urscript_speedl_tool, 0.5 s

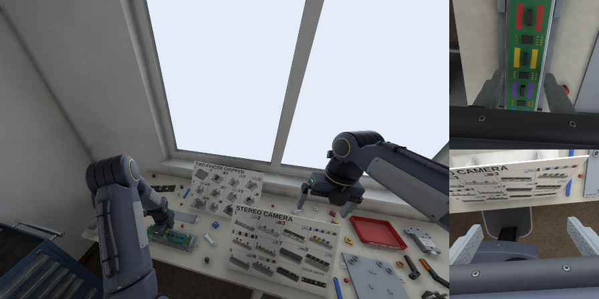R 293 400 280, 0 100 0, 97 0 -24, 110. L -289 777 403, -1 100 0, 24 0 97, 52. Base. Camera 829, 0 55 83, 100 0 0

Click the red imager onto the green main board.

speedl(in_tool([-0.001, 0.000, 0.000, 0.00, 0.00, 0.00]), a=5) # right
rq_move(0) # right
speedl(in_tool([0.029, 0.049, -0.159, -0.01, -0.01, 0.39]), a=5) # left
rq_move(134) # left
set_base([0.000, 0.000, 0.000])
